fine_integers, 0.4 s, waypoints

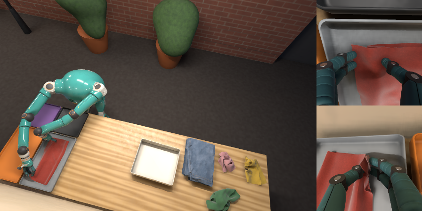R 839 -265 842, 69 13 -72, -2 -98 -19, 0, tips 0 -11 147, 12 7 147, -12 5 148. L 530 -197 822, 1 0 -100, 23 97 0, 50, tips 0 33 146, 12 -33 147, -12 -34 147. Base. Camera 1011 742 2483, -48 3 -87, -3 100 5
83906,-26519,84209,-27569,1369,-10928,0,0,-1077,14664,1151,706,14750,-1152,540,14765,53030,-19713,82235,3702,31148,28,4981,0,3348,14556,1151,-3319,14708,-1152,-3367,14696,0,0,0

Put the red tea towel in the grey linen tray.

83932,-26508,84194,-27569,1366,-10928,0,0,824,13698,1152,-708,14085,-1151,-947,14021,53113,-19821,83512,3682,31154,12,6968,0,4359,14545,1152,-4290,14670,-1152,-4049,14647,10,-12,1
